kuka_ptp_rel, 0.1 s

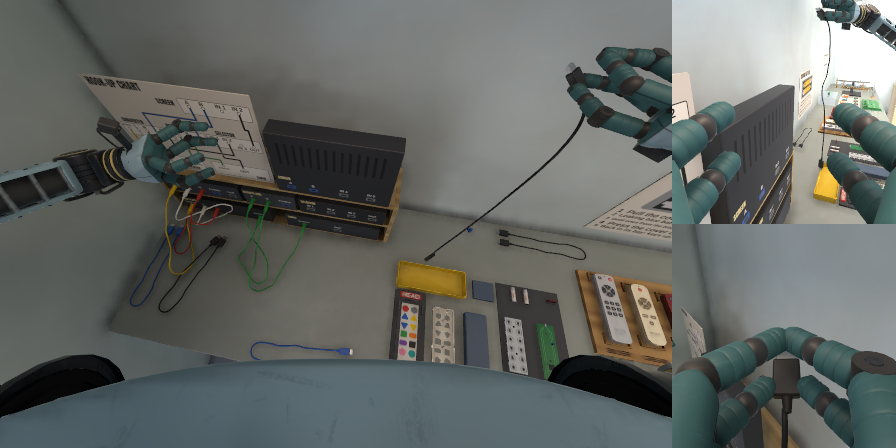R joints -24 47 47 126 124 -50 42, 445 -319 1414, 73 69 3, 69 -73 0, 0, tips 19 -4 129, 19 6 130, -19 16 131, -19 -13 130. L joints 77 69 -109 80 -164 -76 -34, 484 241 1246, 15 -98 9, -99 -15 1, 59, tips 19 38 131, 19 -38 131, -19 -38 131, -19 38 131. Torso joints 932. Base. Head 0 60. Camera 119 0 1615, 49 0 -87, 0 -100 0

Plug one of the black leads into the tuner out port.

R: PTP_REL {A1 -0.46, A2 1.18, A3 -2.11, A4 2.73, A5 -1.44, A6 3.30, A7 1.25}
L: GRIP(59.9)
